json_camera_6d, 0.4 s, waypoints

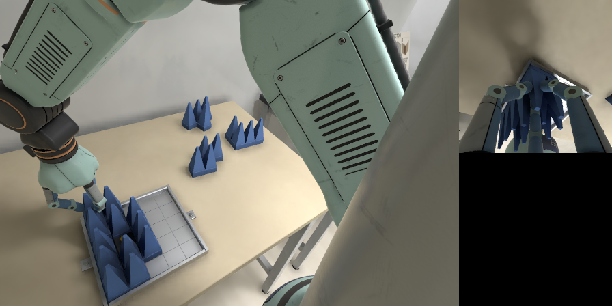R -300 107 510, -8 72 69, 82 -35 46, 17, tips 0 -14 145, 14 9 146, -16 9 146. Base. Camera 538, 13 -74 -65
{"arm": {"position": [-0.300, 0.107, 0.510], "rotation": [-0.567, -0.596, 0.568, 0.820, -0.346, 0.456], "gripper": 0.017, "thumb": [0.000, -0.014, 0.145], "index": [0.014, 0.009, 0.146], "middle": [-0.016, 0.009, 0.146]}, "base": [0.000, 0.000, 0.000]}

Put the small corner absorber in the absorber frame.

{"arm": {"position": [-0.302, 0.116, 0.519], "rotation": [-0.567, -0.596, 0.568, 0.820, -0.346, 0.456], "gripper": 0.002, "thumb": [0.000, -0.004, 0.140], "index": [-0.010, 0.000, 0.132], "middle": [0.009, 0.000, 0.132]}, "base": [0.000, 0.000, 0.000]}
